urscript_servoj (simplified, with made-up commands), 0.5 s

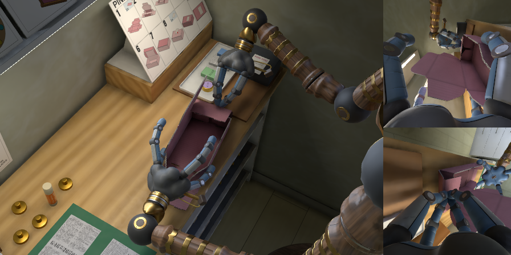R joints 30 15 -15 91 52 -113 -55, 605 -219 882, -4 72 -70, 57 59 58, 0, tips 0 -8 179, 10 1 179, 1 10 181, -9 1 180. L joints 54 3 -48 81 97 -89 -52, 582 33 924, 15 -99 9, -69 -17 -70, 195, tips 0 110 176, 106 0 176, 0 -107 175, -111 -1 175. Torso joints 459. Base. Camera 171 737 1983, 32 -56 -77, -85 -53 4
right: servoj([0.5313, 0.2586, -0.2549, 1.5815, 0.9047, -1.9768, -0.9598])
right: rq_move(255)
right: set_thumb([0.000, -0.008, 0.179])
right: set_index([0.010, 0.001, 0.179])
right: set_middle([0.001, 0.010, 0.181])
right: set_ring([-0.009, 0.001, 0.180])
left: servoj([0.9430, 0.0521, -0.8343, 1.4181, 1.7007, -1.5463, -0.9064])
left: rq_move(0)
left: set_thumb([0.000, 0.110, 0.176])
left: set_index([0.106, 0.000, 0.176])
left: set_middle([0.000, -0.107, 0.175])
left: set_ring([-0.111, -0.001, 0.175])
set_torso([0.459])
set_base([0.000, 0.000, 0.0000])

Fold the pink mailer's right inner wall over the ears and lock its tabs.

right: servoj([0.4874, 0.2135, -0.3235, 1.7541, 0.6942, -1.9637, -0.8689])
right: set_thumb([0.000, 0.017, 0.162])
right: set_index([-0.024, 0.000, 0.153])
right: set_middle([0.000, -0.027, 0.153])
right: set_ring([0.028, 0.000, 0.152])
left: servoj([0.9421, 0.0527, -0.8349, 1.4172, 1.7024, -1.5445, -0.9064])
left: set_thumb([0.000, 0.109, 0.177])
left: set_ring([-0.109, 0.001, 0.176])
set_base([0.000, 0.000, -0.0001])
